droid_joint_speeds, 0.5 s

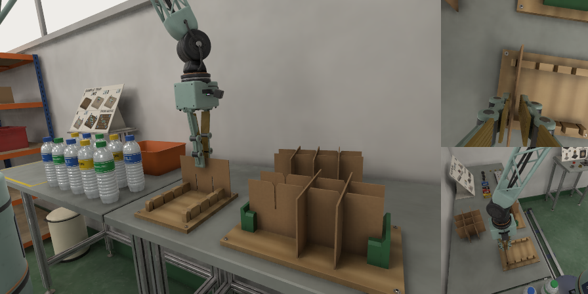R joints 34 32 122 0 26 57, 555 -350 127, -1 0 -100, -100 -1 1, 17. Torso joints 167. Camera -53 -844 325, 80 56 -20, 56 -83 -7

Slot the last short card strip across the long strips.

[0.00, 0.01, 0.01, 0.00, -0.01, 0.00, 0.90, 0.000]
